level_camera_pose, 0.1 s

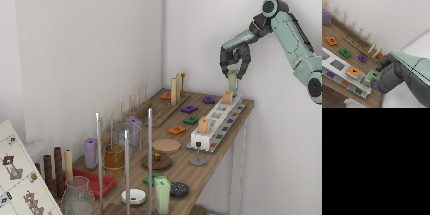R 257 552 1793, 0 100 0, -93 0 37, 11, tips 19 34 148, 21 75 150, 8 54 75, -13 52 67. Base. Camera 681, 0 35 94, 100 -1 0
R564638698500600500407500537011t500500500i500500500m500500500r500500500 B500500500

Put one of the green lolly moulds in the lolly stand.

R564638698500600500407500537000t501515496i502486496
